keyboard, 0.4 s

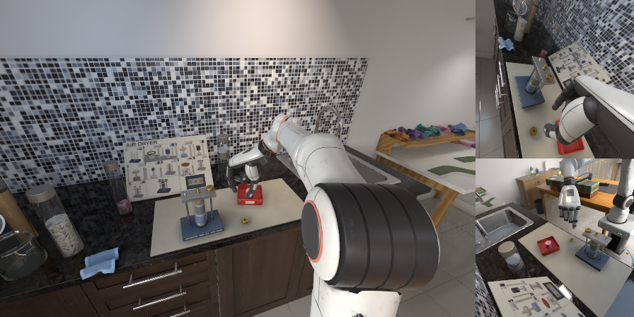R 16 453 608, 0 100 0, -87 0 49, 23, tips 21 35 177, 21 98 178, 9 61 106, -15 57 94, -31 55 85. Camera 618, 0 46 89, 100 0 0

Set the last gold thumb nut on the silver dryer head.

> d6 f37 s1 e15
